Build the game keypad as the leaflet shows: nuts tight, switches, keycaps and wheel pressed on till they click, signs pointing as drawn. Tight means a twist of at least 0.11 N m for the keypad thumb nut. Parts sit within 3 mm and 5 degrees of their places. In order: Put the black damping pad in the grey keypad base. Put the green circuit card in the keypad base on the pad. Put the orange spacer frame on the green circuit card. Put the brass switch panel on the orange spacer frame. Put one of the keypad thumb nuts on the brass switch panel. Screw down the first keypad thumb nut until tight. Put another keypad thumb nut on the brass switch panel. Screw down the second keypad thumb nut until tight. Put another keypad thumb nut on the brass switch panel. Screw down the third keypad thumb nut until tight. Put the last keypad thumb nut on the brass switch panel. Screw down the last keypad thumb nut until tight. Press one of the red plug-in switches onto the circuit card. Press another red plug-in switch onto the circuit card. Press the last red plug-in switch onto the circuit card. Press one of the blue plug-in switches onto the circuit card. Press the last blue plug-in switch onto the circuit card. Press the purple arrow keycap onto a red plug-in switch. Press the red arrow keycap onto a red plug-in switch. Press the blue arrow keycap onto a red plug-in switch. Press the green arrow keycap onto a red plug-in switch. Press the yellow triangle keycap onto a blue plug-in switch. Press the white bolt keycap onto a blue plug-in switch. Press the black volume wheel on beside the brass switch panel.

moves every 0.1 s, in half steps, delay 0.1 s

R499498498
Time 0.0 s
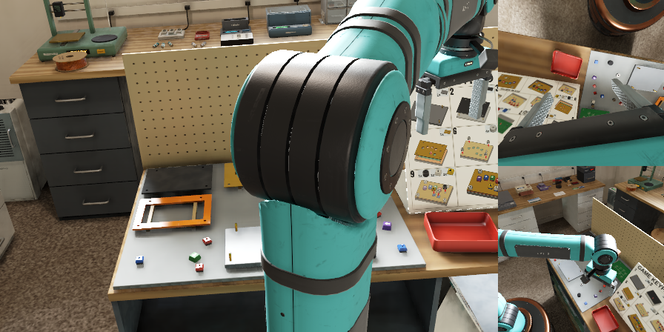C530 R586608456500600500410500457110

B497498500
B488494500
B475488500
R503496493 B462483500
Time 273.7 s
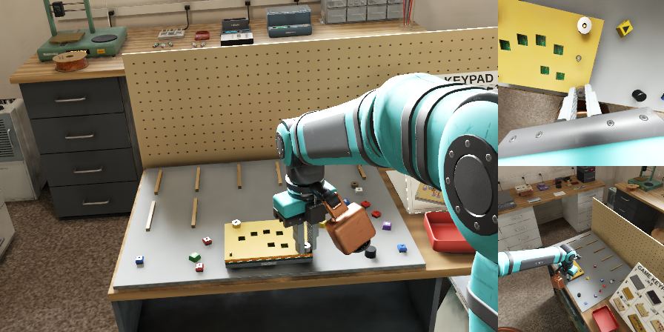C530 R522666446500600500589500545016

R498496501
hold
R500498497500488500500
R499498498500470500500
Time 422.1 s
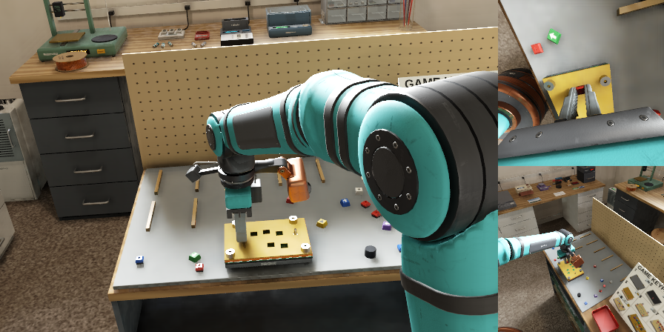C530 R490665457499600500495500600015

R500492500
R499492498
hold
hold
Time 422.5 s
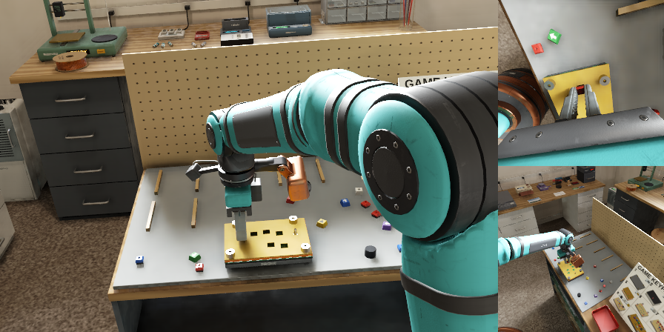C530 R490665457499600500495500600014

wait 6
R502498499
R501498502
R501500502
hold
R502502499
R502504499
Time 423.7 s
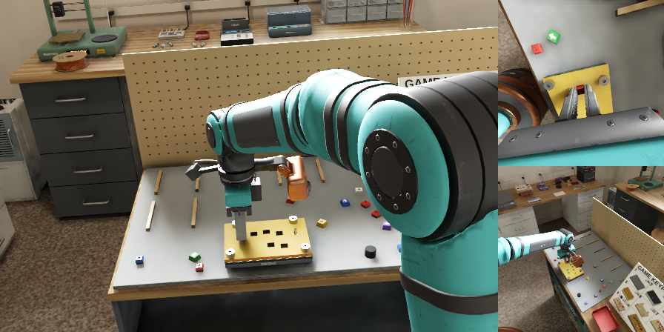C530 R490665458499600500495500600014

R502506499
R500506500
R500506500
R500506500
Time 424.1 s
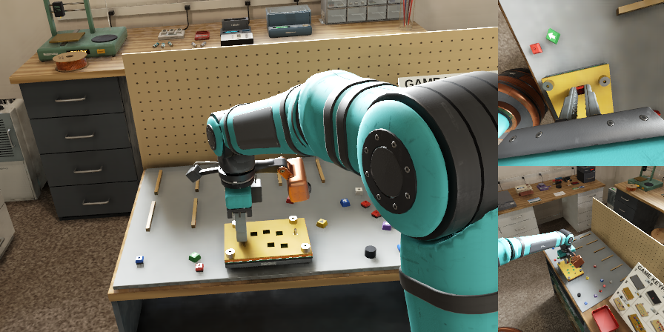C530 R490666458499600500495500600014

R500506500502500499500
R502508499
hold
hold
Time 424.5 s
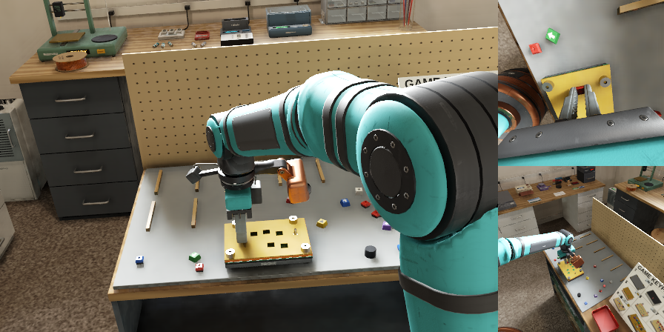C530 R490666458500600500495500600014

hold
hold
R500506500
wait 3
R500506500500500500509
hold
R500504500500500500509
R500502500
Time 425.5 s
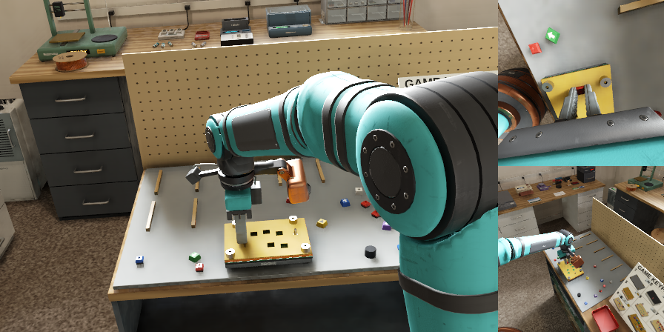C530 R490666458500600500495500600015

R500500500
R498498501
hold
R500496500
R500494500
hold
R500492500
R500490500
hold
R498488501501502502509
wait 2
R500492500
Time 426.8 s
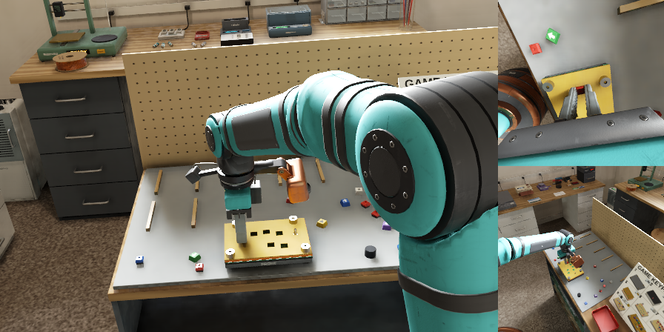C530 R490666458499600500495500600015

R500496500502500499497
hold
R500498500
R500500500500500500497
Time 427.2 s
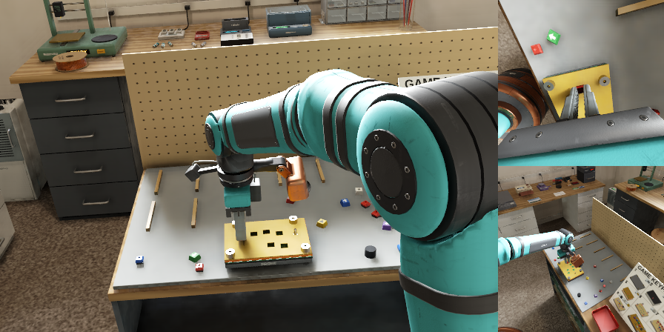C530 R490665458500600500495500600012

hold
R502500499500500500497
hold
hold
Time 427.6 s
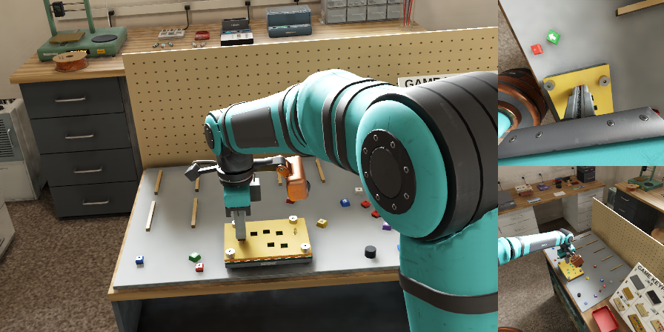C530 R490665458500600500495500600003

hold
hold
R502500499501500502509
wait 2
R502500499500500500514
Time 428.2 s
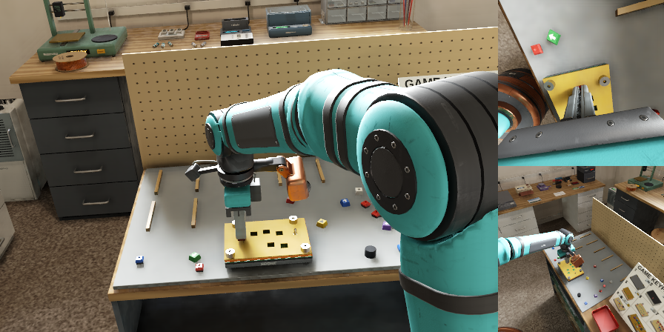C530 R490665458499600500495500600004

R502500499500500500509
hold
hold
R500496500502496499500
R500490500502490499500
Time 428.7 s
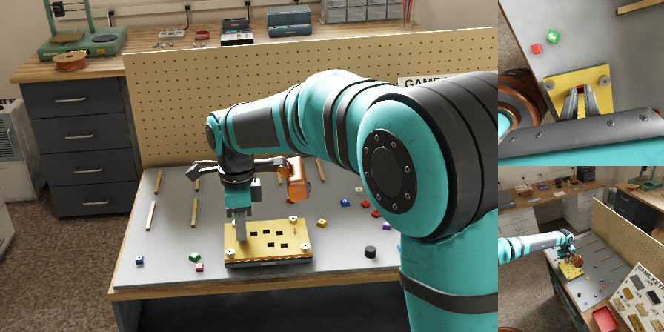C530 R490665458499600500495500600013

R502482499500480500509
R502474499500470500500
R503470498500462500510
R502472499500456500500
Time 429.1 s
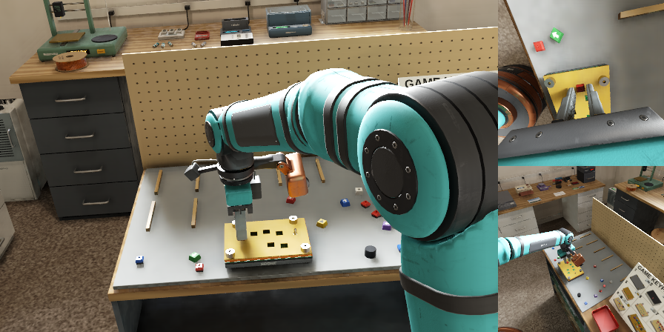C530 R490663458499600500485500599027

R499478496500452500500
R494486492500450500500
R486492488500450500500
R477496482501450502500
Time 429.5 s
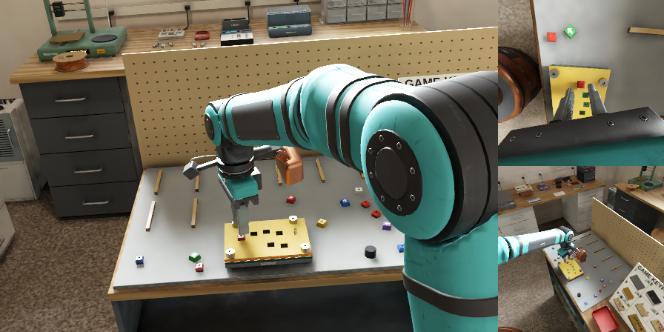C530 R490660458500600500460500592027

R470500475501452502500
R464500469501452502500
R460502464502450499500
R458502461502450499500
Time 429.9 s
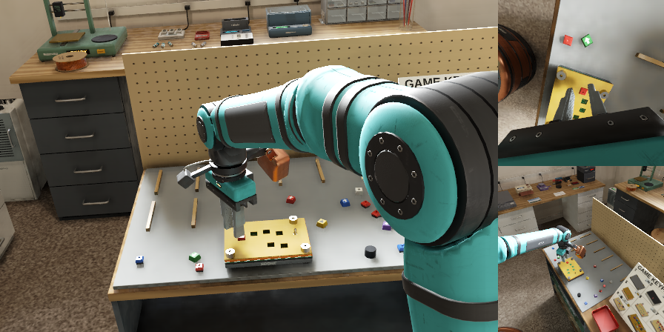C530 R485660454499600500438499578027

R457502460500450500500
R455502461500450500500
R456502465500450500500
R458502468500450500500
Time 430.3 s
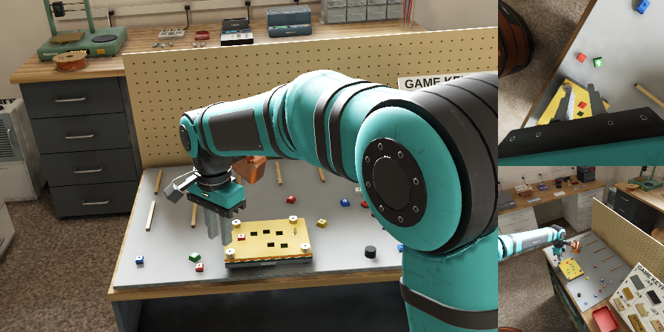C530 R479661449500600500419500559027

R465502471500450500500
R473502475500450503500
R478504479500450503500
R484510484501452502500
